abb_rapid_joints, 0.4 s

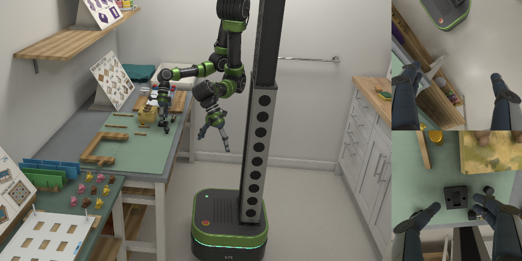R joints -28 1 88 35 -70 114, 422 29 53, 0 -2 -100, -4 -100 2, 60, tips 0 -39 146, 12 38 147, -12 38 147. L joints 65 -18 125 -38 -98 -113, 137 488 167, 0 -6 -100, -78 62 -4, 126, tips 0 75 145, 12 -74 147, -12 -74 147. Torso joints 816. Base. Camera 165 1896 949, 3 -89 -46, -100 -5 3
T_ROB_R: MoveAbsJ [-28.3,0.7,87.9,35.1,-70.1,114.1], vmax, fine, tool0;
T_ROB_R: g_MoveTo 60.4;
T_ROB_R: Set_thumb [0.0,-39.5,145.5];
T_ROB_R: Set_index [11.5,38.1,146.8];
T_ROB_R: Set_middle [-11.5,38.1,146.9];
T_ROB_L: MoveAbsJ [64.6,-17.6,124.7,-37.8,-97.6,-112.5], vmax, fine, tool0;
T_ROB_L: g_MoveTo 126.1;
T_ROB_L: Set_thumb [0.0,75.2,145.4];
T_ROB_L: Set_index [11.5,-74.1,146.5];
T_ROB_L: Set_middle [-11.5,-74.1,146.5];
Set_torso [815.7];
Set_base [0.0,0.0,0.0];

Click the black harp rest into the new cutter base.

T_ROB_R: MoveAbsJ [-28.3,1.4,82.4,36.2,-66.1,111.0], vmax, fine, tool0;
T_ROB_R: Set_thumb [0.0,-39.7,145.6];
T_ROB_R: Set_index [11.5,38.3,147.1];
T_ROB_R: Set_middle [-11.5,38.4,146.9];
Set_base [0.0,0.2,0.0];
